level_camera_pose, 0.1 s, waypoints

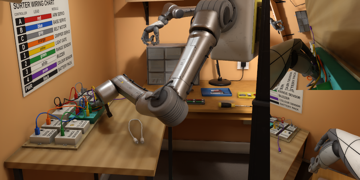R 78 302 1914, -7 94 -34, -98 0 21, 10, tips 17 32 122, 18 69 123, 7 47 80, -11 44 71. L -206 494 1457, -70 50 51, -57 3 -82, 0, tips 18 -39 122, 19 -60 122, 7 -48 68, -11 -46 60. Base. Camera 545, -1 28 96, 100 4 0
R520576729493594466402500521010t500500500i500500500m500500500r500500500 L449624614430550551443503418000t500500500i500500500m500500500r500500500 B500500500

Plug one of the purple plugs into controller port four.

R519576729493594466402501521010 L448623614430550551443503418000t499504500i499494501m500501508r500503510
